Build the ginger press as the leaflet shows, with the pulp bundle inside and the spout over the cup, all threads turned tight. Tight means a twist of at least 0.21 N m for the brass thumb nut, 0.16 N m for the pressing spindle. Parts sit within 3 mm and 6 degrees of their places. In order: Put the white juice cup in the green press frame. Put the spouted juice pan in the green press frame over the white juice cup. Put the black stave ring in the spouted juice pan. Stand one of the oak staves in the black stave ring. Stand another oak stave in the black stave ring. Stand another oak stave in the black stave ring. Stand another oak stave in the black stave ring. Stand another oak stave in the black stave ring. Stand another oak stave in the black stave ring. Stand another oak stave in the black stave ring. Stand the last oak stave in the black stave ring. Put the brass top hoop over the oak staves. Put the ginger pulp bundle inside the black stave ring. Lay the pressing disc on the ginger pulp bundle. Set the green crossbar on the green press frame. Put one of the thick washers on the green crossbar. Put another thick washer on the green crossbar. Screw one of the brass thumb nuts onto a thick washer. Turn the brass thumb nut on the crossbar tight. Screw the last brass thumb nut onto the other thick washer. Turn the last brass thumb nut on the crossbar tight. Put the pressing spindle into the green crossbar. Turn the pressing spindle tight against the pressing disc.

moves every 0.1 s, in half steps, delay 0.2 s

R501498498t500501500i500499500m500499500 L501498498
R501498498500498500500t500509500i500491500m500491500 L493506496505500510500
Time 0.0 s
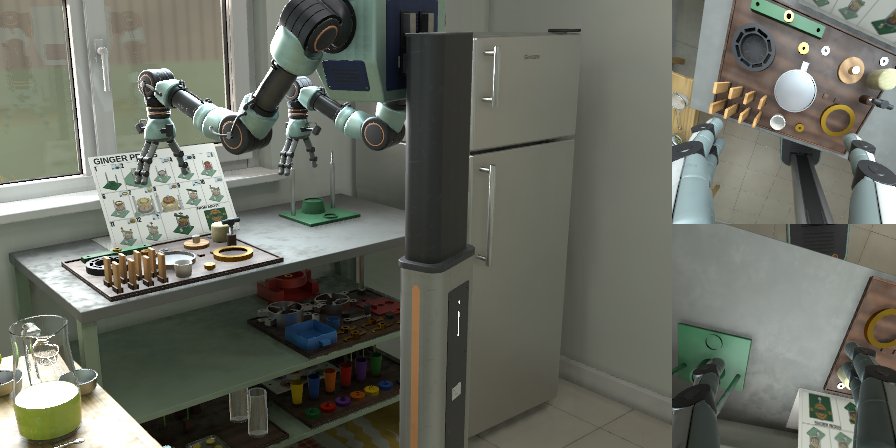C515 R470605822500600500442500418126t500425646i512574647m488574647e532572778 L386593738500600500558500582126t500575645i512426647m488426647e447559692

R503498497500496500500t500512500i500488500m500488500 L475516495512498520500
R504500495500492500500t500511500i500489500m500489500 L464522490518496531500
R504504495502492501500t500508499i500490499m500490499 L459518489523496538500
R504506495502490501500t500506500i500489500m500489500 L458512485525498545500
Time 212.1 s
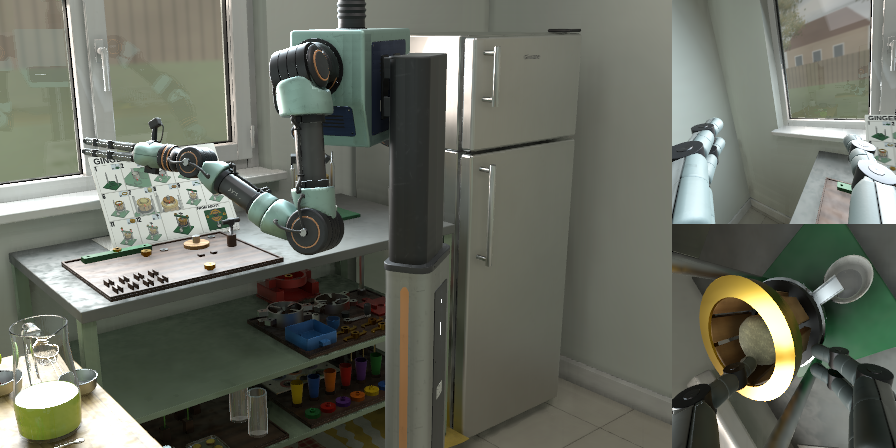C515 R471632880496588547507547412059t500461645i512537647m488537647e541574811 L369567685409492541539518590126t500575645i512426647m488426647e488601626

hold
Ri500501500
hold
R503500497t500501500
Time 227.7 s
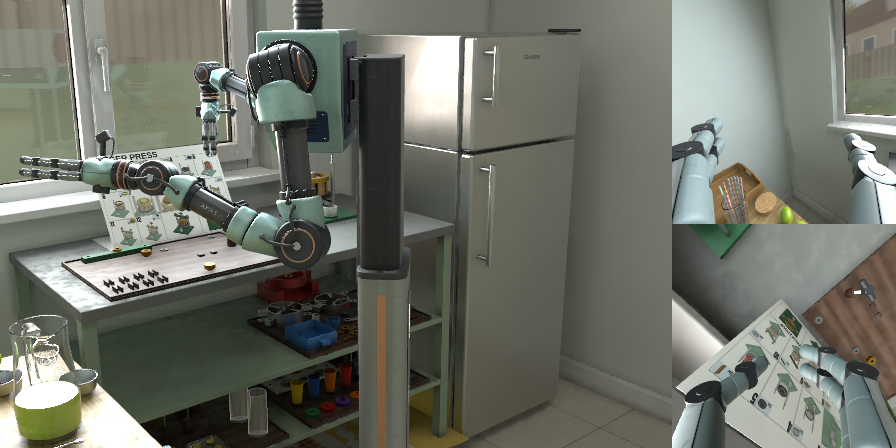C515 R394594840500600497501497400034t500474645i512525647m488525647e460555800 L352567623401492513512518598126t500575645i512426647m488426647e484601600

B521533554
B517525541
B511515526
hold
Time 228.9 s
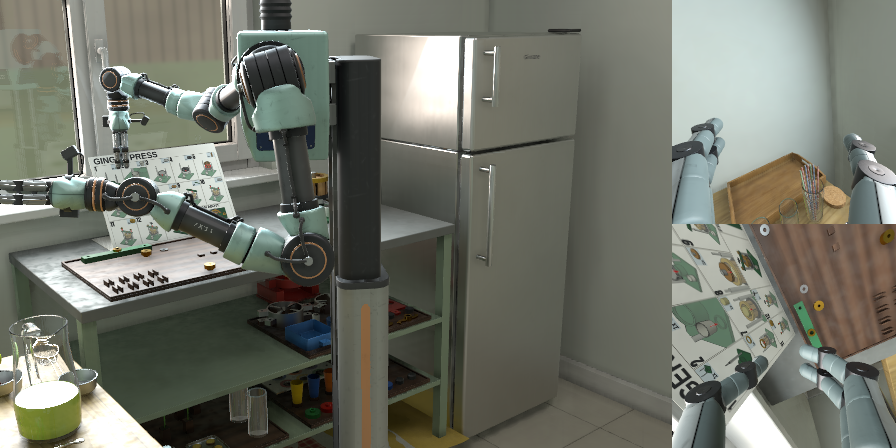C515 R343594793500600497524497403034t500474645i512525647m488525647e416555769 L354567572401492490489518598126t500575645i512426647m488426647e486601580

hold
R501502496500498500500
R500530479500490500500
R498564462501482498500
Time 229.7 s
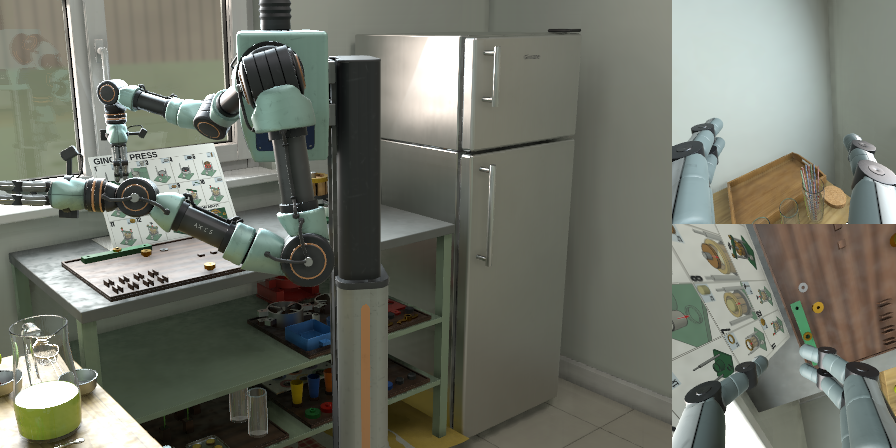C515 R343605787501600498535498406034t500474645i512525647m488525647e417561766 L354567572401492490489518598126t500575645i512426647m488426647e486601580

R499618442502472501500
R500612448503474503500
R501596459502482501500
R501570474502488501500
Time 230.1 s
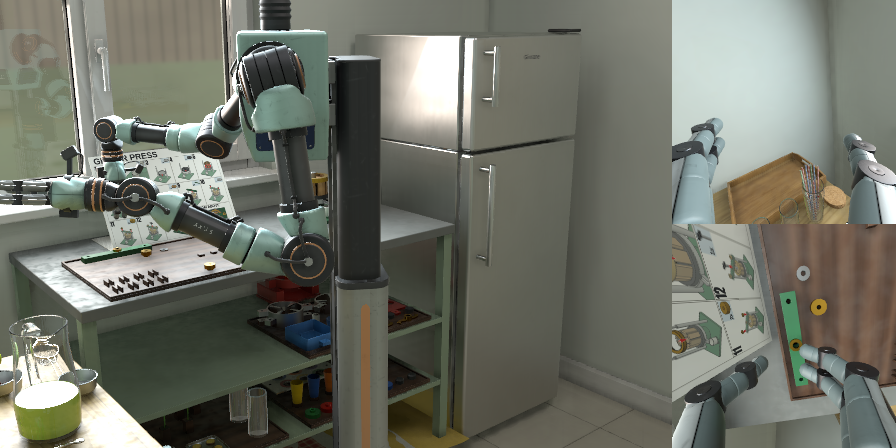C515 R342630775501600499554499416034t500474645i512525647m488525647e419572757 L354567572401492490489518598126t500575645i512426647m488426647e486601580

R502538488
hold
hold
hold
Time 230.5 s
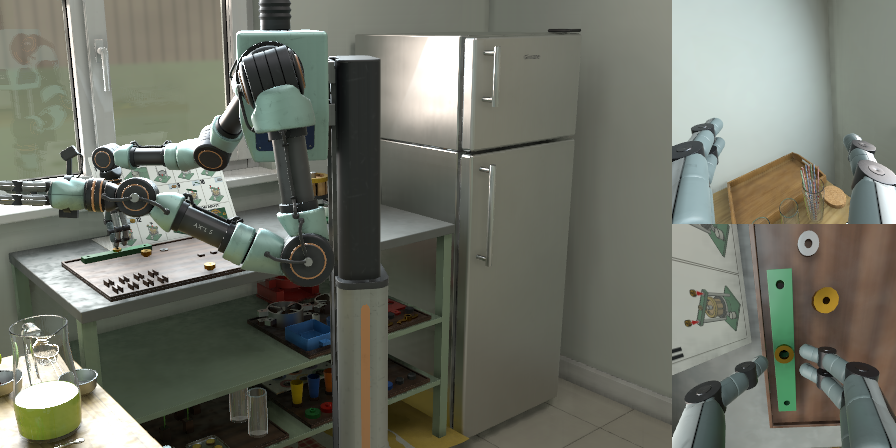C515 R342646769501600500562500421034t500474645i512525647m488525647e418578750 L354567572401492490489518598126t500575645i512426647m488426647e486601580

R503514497
R501530496500500503500
R501534496
R501522498
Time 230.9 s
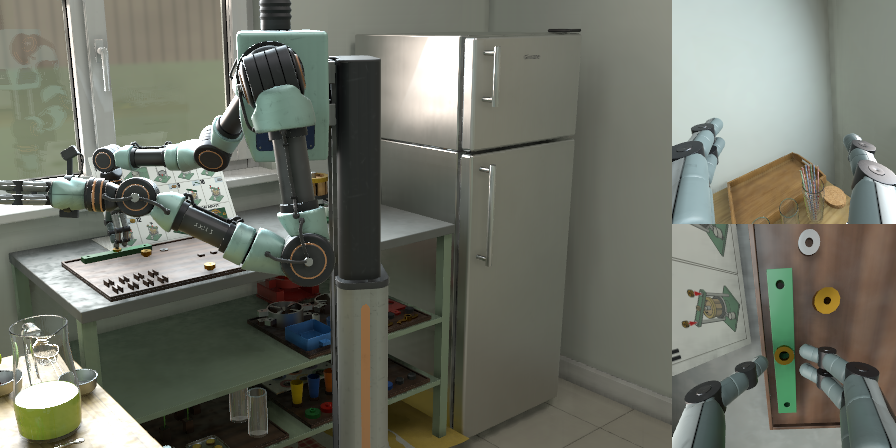C515 R342647769500600500562500421034t500474645i512525647m488525647e418578750 L354567572401491490489518598126t500575645i512426647m488426647e486601580

R501512498500500500500
R503504500
hold
hold
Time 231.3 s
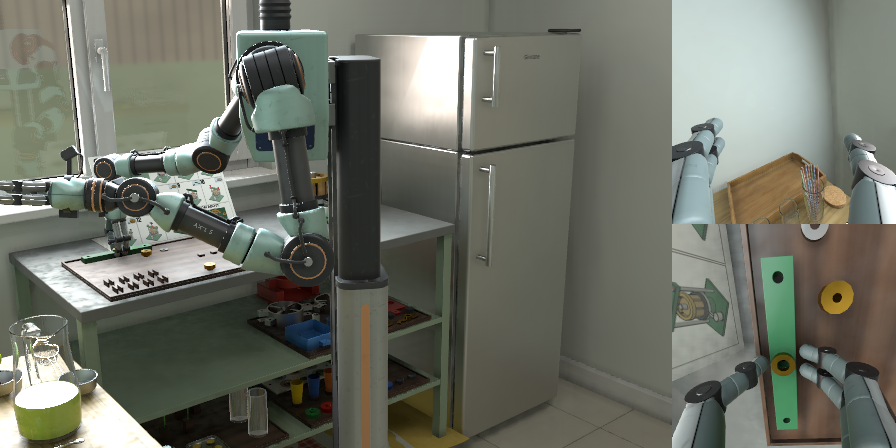C515 R341652769499600500562501421033t500474645i512525647m488525647e417579748 L354567572401492490489518598126t500575645i512426647m488426647e486601580

Rt500503501i500496500m500495500
Rt500509501i500495500m500494500
R504502498i500495500m500494500
Rt500506500i500495500m500499500
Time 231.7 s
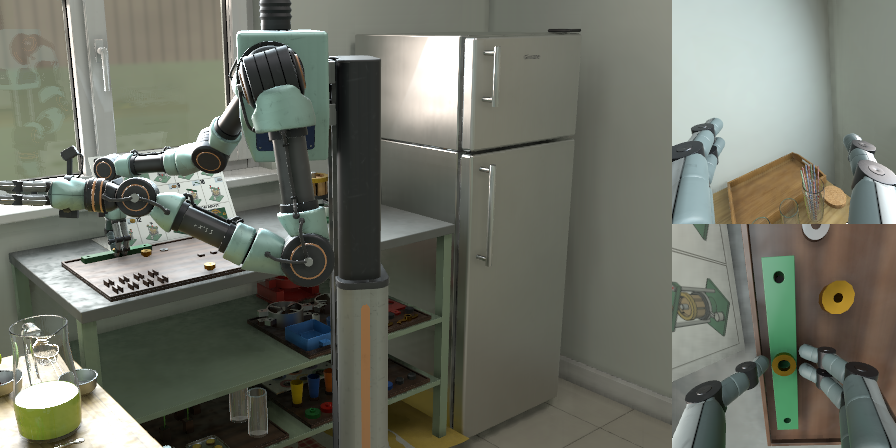C515 R341652769499600500562501421031t500475645i512523647m488523647e417579748 L354567572401491490489518598126t500575645i512426647m488426647e486601580

Rt500505498i500496499m500495498
R503500497t500515493i500489496m500487495
Rt500524488i500482493m500480492
Rt500527486i500481492m500479492
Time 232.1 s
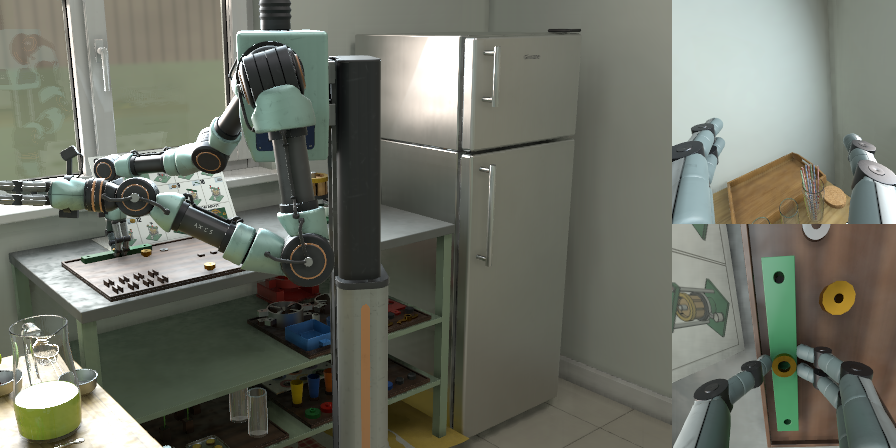C515 R341653769499600500562501421025t500479646i512521647m488521647e417579748 L354567572401492490489518598126t500575645i512426647m488426647e486601580

Rt500526487
Ri500481493
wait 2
R503486497
R504472498
R503450503502504501500
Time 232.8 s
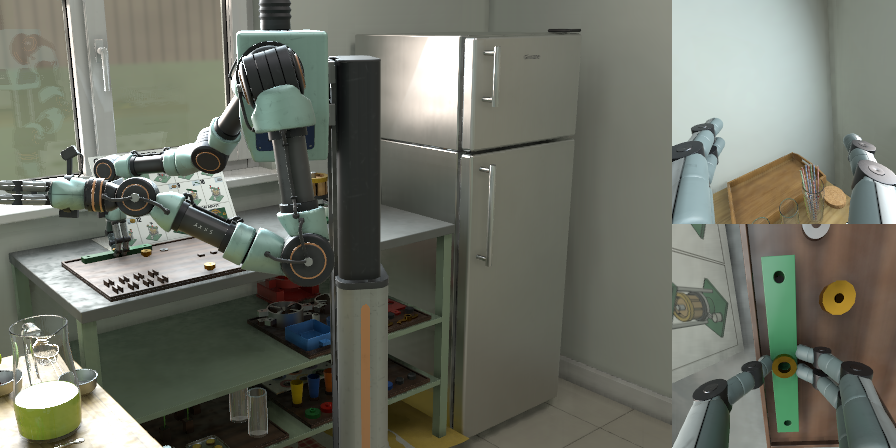C515 R341653769500600500562500421022t500481645i512520646m488520646e417579748 L354567572401491490489518598126t500575645i512426647m488426647e486601580

R503430505502510501500
R511404512500524500500
R516388519500538500500
R522378529500552500500
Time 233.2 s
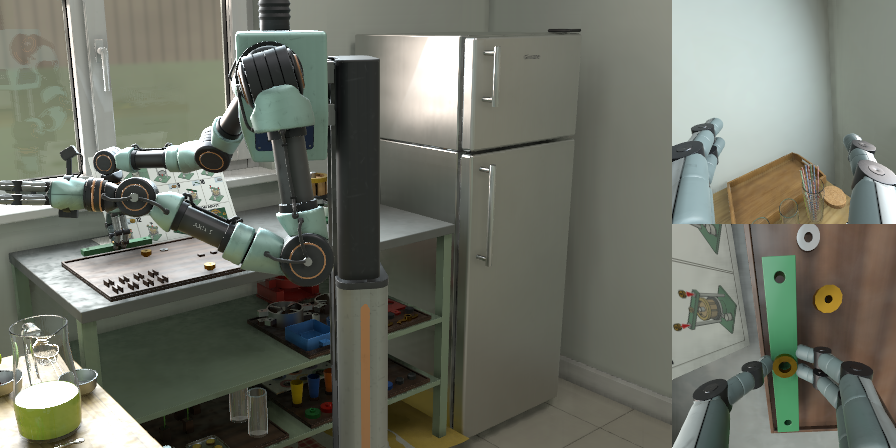C515 R342646769500600500559501419022t500481645i512520646m488520646e420578751 L353567572401492490489518598126t500575645i512426647m488426647e486601580

R527378533501562498500
R530378536501568498500
R532378537501570498500
R531392534501562498500
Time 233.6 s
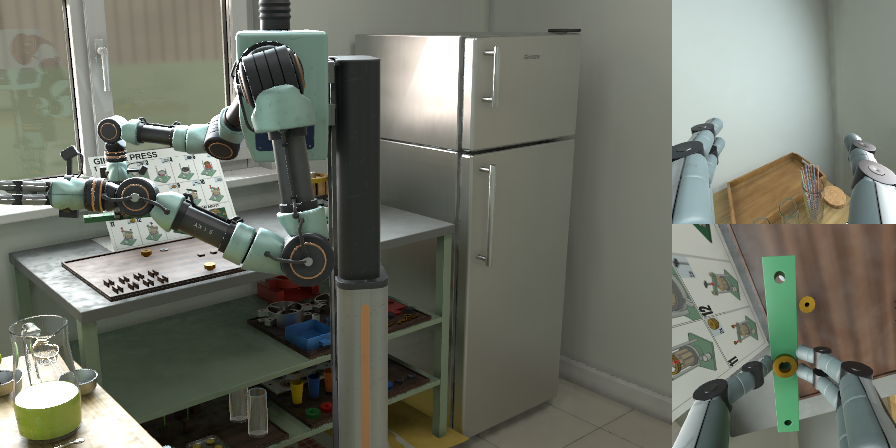C515 R345624775500600501530501405022t500481645i512520646m488520647e424571762 L354567572401491490489518598126t500575645i512426647m488426647e486601580

R528402532503556500500
R523422522503544500500
R518442515503534500500
R512466508500518500500
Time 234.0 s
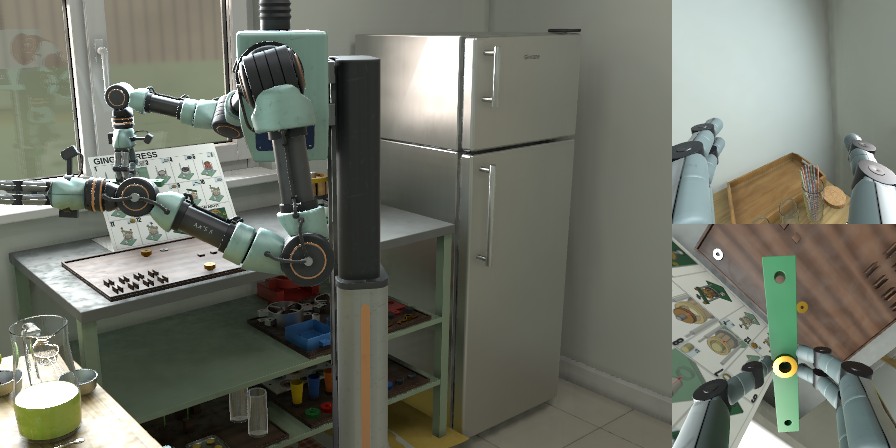C515 R351602782501600502485502401022t500481645i512520646m488520647e428559773 L354567572401491490489518598126t500575645i512426647m488426647e486601580

R506484502t500525489i500480492m500478492
hold
R503494497500500500500
B500500499
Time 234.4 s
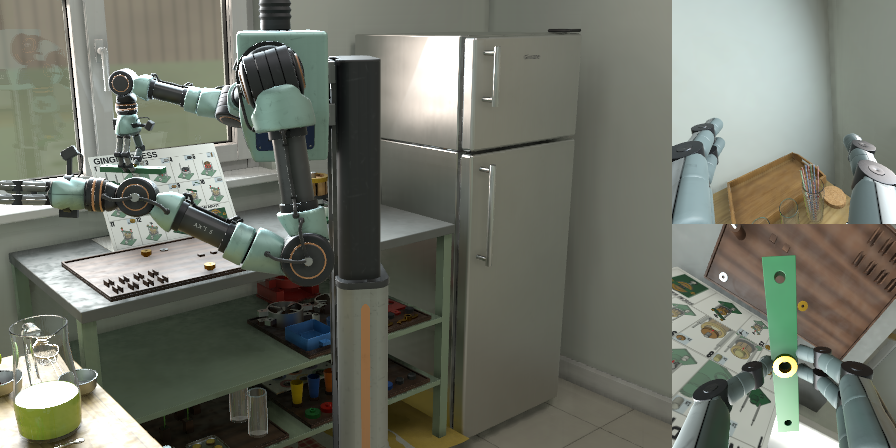C515 R353595785502600502470503405022t500481645i512520646m488520647e430554776 L354567572401492490489518598126t500575645i512426647m488426647e486601580

B498497492
B494491480
B490485464
B486479450
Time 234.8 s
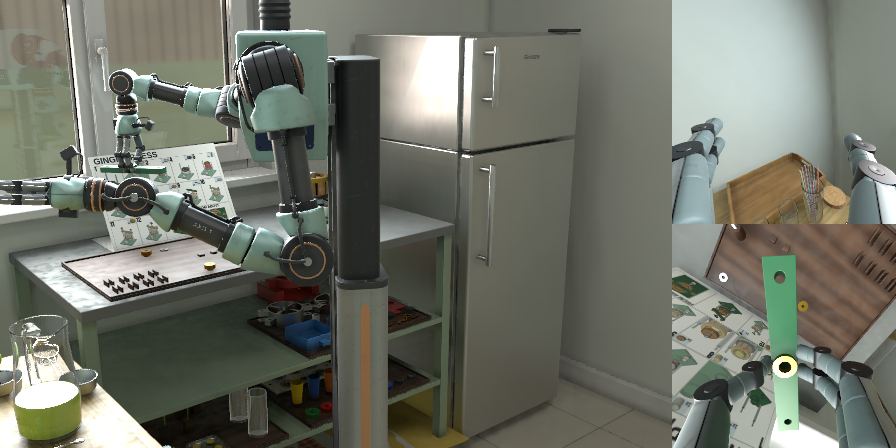C515 R354595785502600502470503405022t500481645i512520646m488520647e431554777 L353567573401492491489518598126t500575645i512426647m488426647e486601580

B482475439
B479471431
B477469423
B477468422
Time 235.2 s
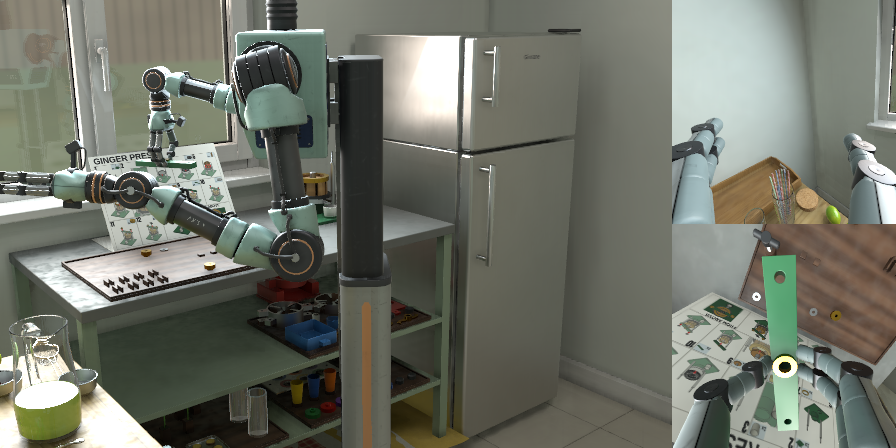C515 R376595809502600502458503409022t500481645i512520646m488520647e452553791 L349567598400492504502518598126t500575645i512426647m488426647e481601588

B478469423
B479471428
B481475436
B485479448
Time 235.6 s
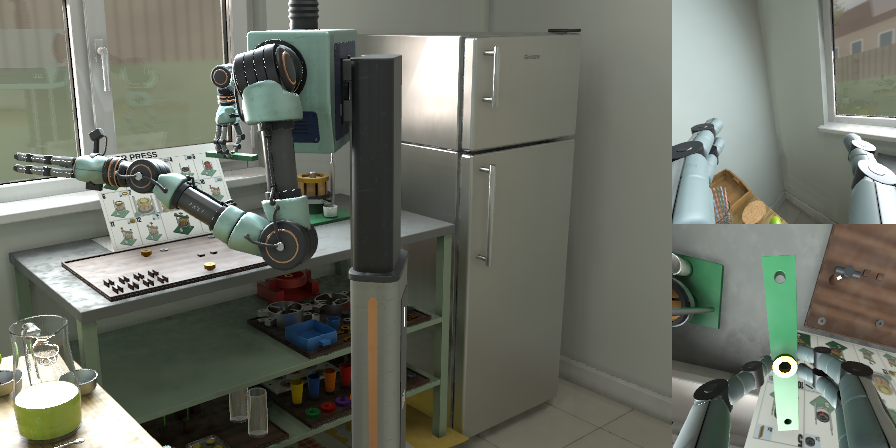C515 R422595842502600501439503421022t500481645i512520646m488520647e491553808 L349566642404491525523518596126t500575645i512426647m488426647e476601604

B489484460
B494490476
hold
hold
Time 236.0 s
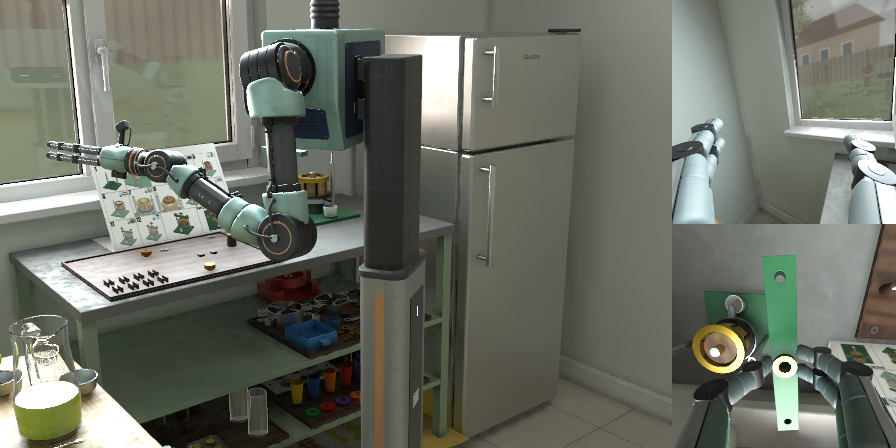C515 R458595859502600501427502431022t500481645i512520646m488520647e520554814 L355566673409491539538518591126t500575645i512426647m488426647e474601615

hold
hold
hold
hold
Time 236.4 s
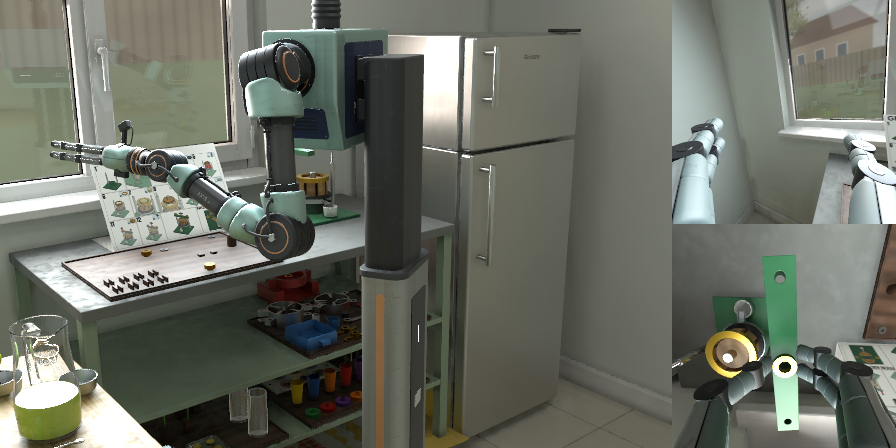C515 R461595860503600501426503432022t500481645i512520646m488520647e523554814 L355567676409492541539518590126t500575645i512426647m488426647e473601616

hold
hold
hold
hold
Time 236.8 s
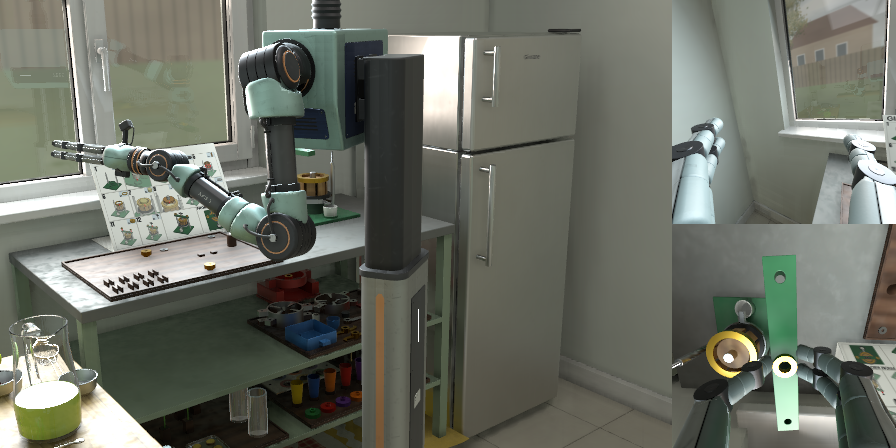C515 R462595860503600501426503432022t500481645i512520646m488520647e524554814 L356566676409491541539518590126t500575645i512426647m488426647e474601616

R510490513502528501500
R520486532502560501500
R530486549502582501500
R531488553502594501500
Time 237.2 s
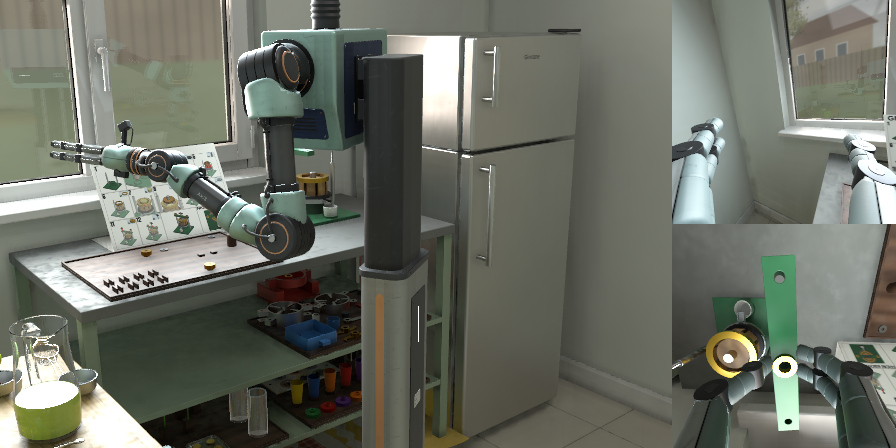C515 R462595861503600501422503437022t500481645i512520646m488520647e524554814 L355567676409492541539518590126t500575645i512426647m488426647e474601616

R534492555502598501500
R534492555502600501500
R536496554503600503500
R533500551503596503500
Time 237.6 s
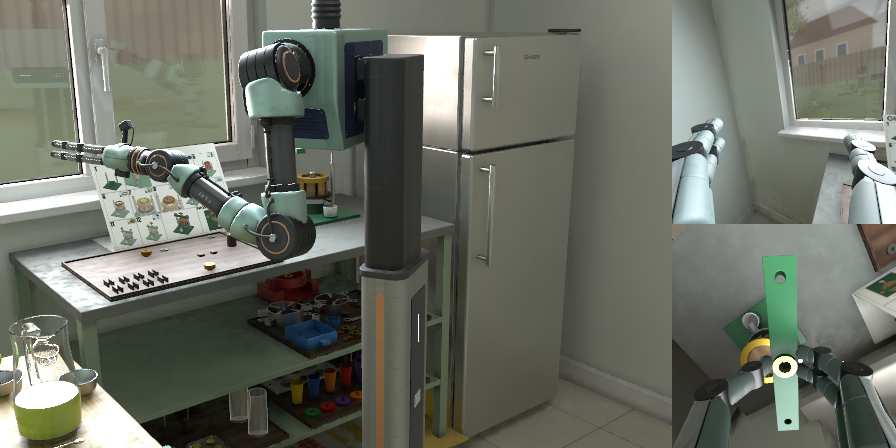C515 R468594872502600500400502496022t500481645i512520646m488520647e520552815 L355567676409492541539518590126t500575645i512426647m488426647e474601616

R531506547502590501500
R526510538502576501500
R518512523503552500500
R511512512503530500500
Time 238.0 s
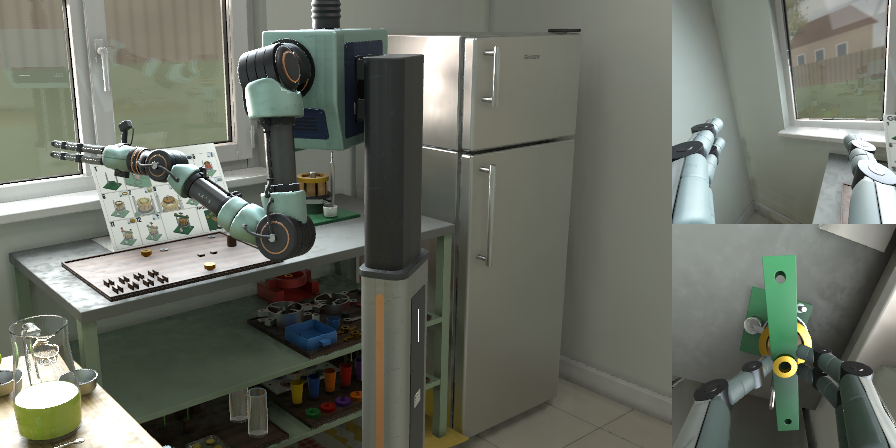C515 R474596884500600499420501560022t500481645i512520646m488520647e515550817 L355567676409492541539518590126t500575645i512426647m488426647e474601616

R504506501503512500500
hold
hold
hold
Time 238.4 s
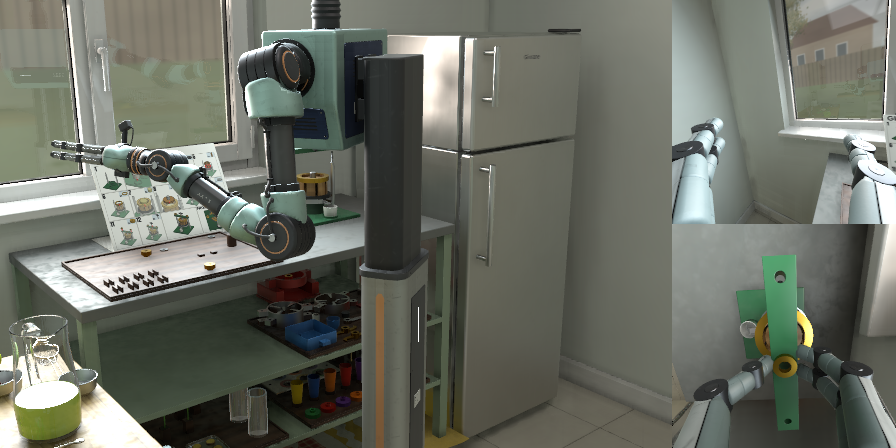C515 R477599888500600500438500579022t500481645i512520646m488520647e512549817 L355567676409492541539518590126t500575645i512426647m488426647e473601616

hold
hold
R502492494
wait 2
R502492494
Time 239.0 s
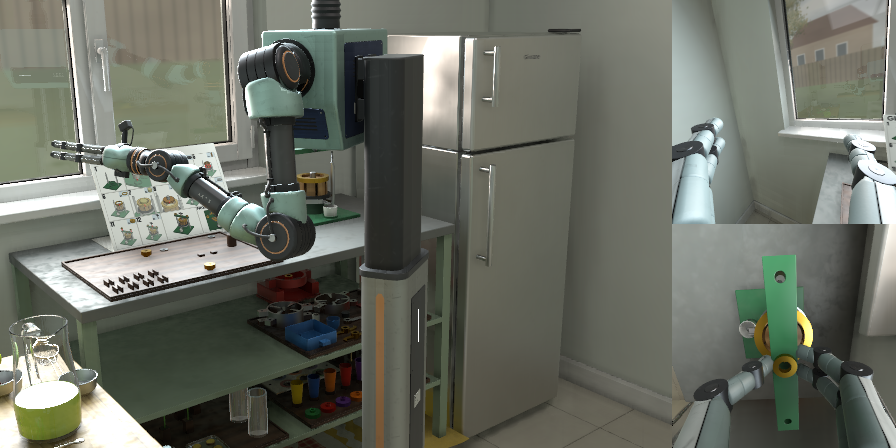C515 R477599888501600501438500579022t500481645i512520646m488520647e513549817 L355567676409492541539518590126t500575645i512426647m488426647e474601616

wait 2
R504498495502500501500
R504502495504500501500
R504504495
R501504496
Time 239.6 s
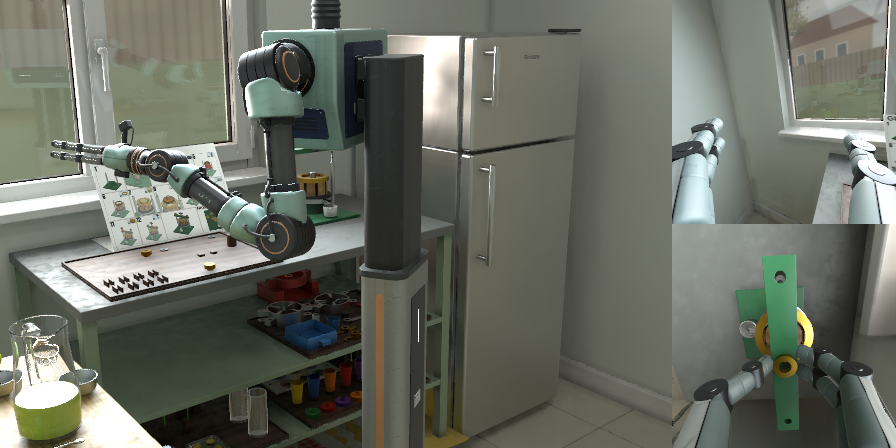C515 R477600888500600501438500579022t500481645i512520646m488520647e513550817 L355567676409492541539518590126t500575645i512426647m488426647e474601616

R501506496t500524489i500479491m500478491
R501506496
R502504494
R502504494
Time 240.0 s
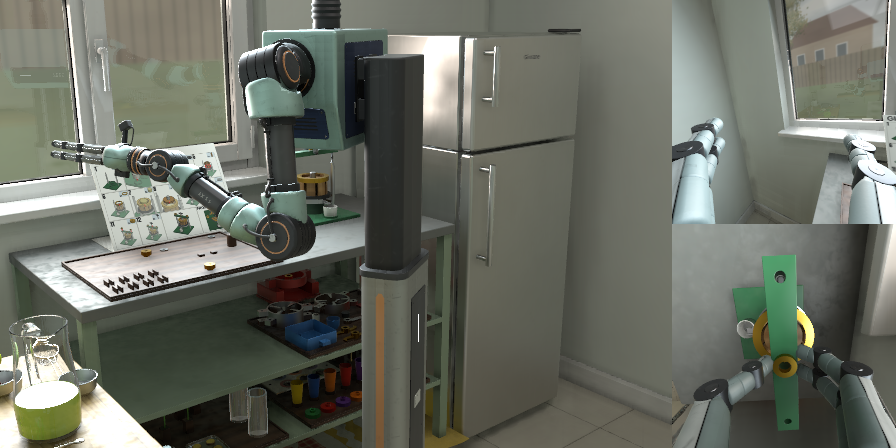C515 R477602888500600502438498579022t500481645i512520646m488520647e515551816 L355567676409491541539518590126t500575645i512426647m488426647e474601616

R502504494
R502504494
R501504496
R501504496
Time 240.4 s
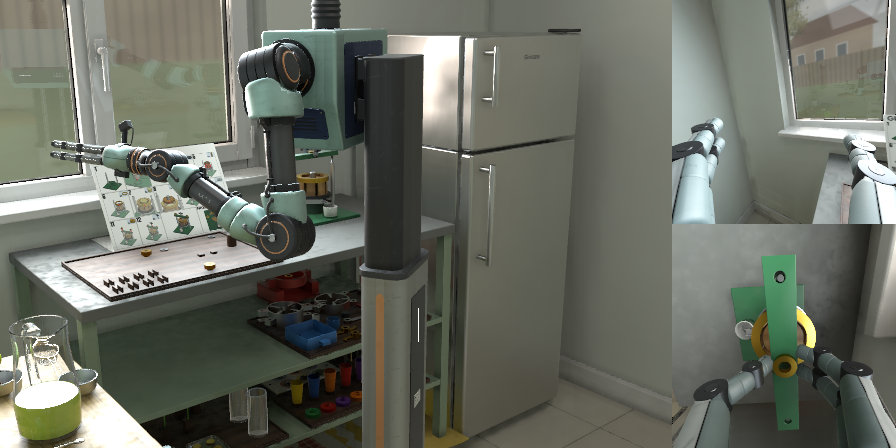C515 R477605888500600502438498579022t500481645i512520646m488520647e515551816 L355567676409492541539518590126t500575645i512426647m488426647e474601616

R501504496
R502506494
R502506494
R501506496
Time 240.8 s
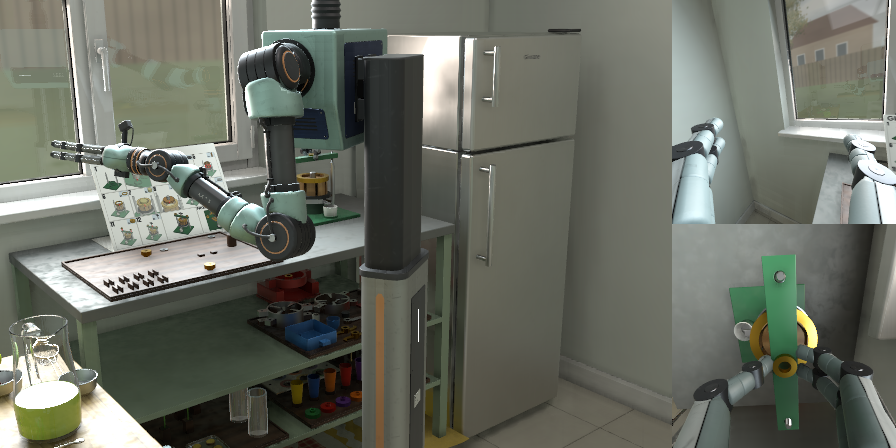C515 R477607888500600502438498579022t500481645i512520646m488520647e514552816 L355567676409492541539518590126t500575645i512426647m488426647e474601616

R501504496
R501504496
R502502494
R501500496
